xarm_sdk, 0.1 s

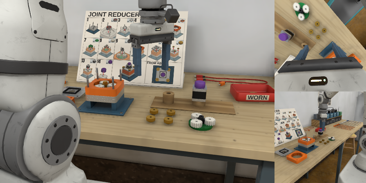R 460 -103 141, 0 0 -100, -72 70 0, 80. Base. Camera -222 -220 334, 91 21 -35, 22 -97 -1
arm.set_servo_cartesian([460.0, -103.3, 141.0, 179.8, 0.1, -134.2])
arm.set_gripper_position(618)
base.move(0.0, 0.0, 0.0)

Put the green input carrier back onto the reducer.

arm.set_servo_cartesian([451.1, -140.4, 137.8, 179.8, 0.1, -124.2])
